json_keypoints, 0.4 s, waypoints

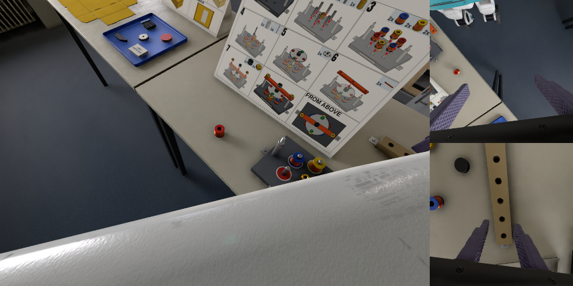R 247 -597 82, 0 1 -100, -26 97 1, 48. L 397 190 482, 0 0 -100, 0 100 0, 128. Base. Head -14 60. Camera 135 -16 511, 49 -12 -87, -24 -97 0
{"right": {"points": [246.6, -598.6, 202.2, 255.8, -630.0, 81.7, 237.9, -564.1, 82.6]}, "left": {"points": [396.6, 190.2, 602.0, 396.6, 264.0, 481.9, 396.9, 116.0, 482.2]}, "base": [0.0, 0.0, 0.000], "head": [-0.237, 1.047]}

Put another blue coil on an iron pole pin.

{"right": {"points": [265.1, -698.9, 199.5, 274.1, -731.7, 79.4, 256.2, -665.8, 79.5]}, "left": {"points": [396.9, 190.2, 601.8, 396.7, 264.1, 481.7, 397.0, 116.1, 481.9]}}
